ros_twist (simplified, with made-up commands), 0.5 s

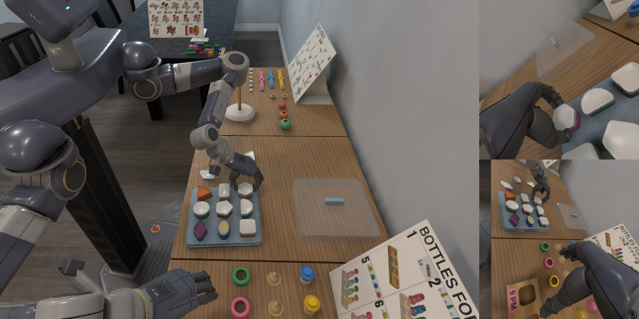R 400 -361 213, 0 0 -100, 50 86 0, 96, tips 15 -12 123, 21 106 124, 4 106 125, -13 107 122, -28 104 102. L 436 87 57, 2 -1 -100, -97 -25 -2, 45, tips 16 -15 124, 24 -76 125, 6 -76 125, -10 -43 56, -22 -42 51. Camera 564 -514 759, -17 71 -68, 97 22 -2

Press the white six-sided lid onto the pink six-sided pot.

right_twist: {linear: {x: 0.000, y: 0.000, z: 0.000}, angular: {x: 0.00, y: 0.00, z: 0.00}}
right_gripper: {position: 0.096}
right_thumb: {thumb_x: 0.000, thumb_y: 0.000, thumb_z: 0.000}
right_index: {index_x: 0.000, index_y: 0.000, index_z: 0.000}
right_middle: {middle_x: 0.000, middle_y: 0.000, middle_z: 0.000}
right_ring: {ring_x: 0.000, ring_y: 0.000, ring_z: 0.000}
right_little: {little_x: 0.000, little_y: 0.000, little_z: 0.000}
left_twist: {linear: {x: -0.001, y: -0.001, z: -0.006}, angular: {x: 0.00, y: 0.00, z: 0.00}}
left_gripper: {position: 0.031}
left_thumb: {thumb_x: -0.003, thumb_y: 0.000, thumb_z: 0.002}
left_index: {index_x: 0.000, index_y: 0.000, index_z: 0.000}
left_middle: {middle_x: 0.000, middle_y: 0.000, middle_z: 0.000}
left_ring: {ring_x: 0.000, ring_y: 0.000, ring_z: 0.000}
left_little: {little_x: 0.000, little_y: 0.000, little_z: 0.000}
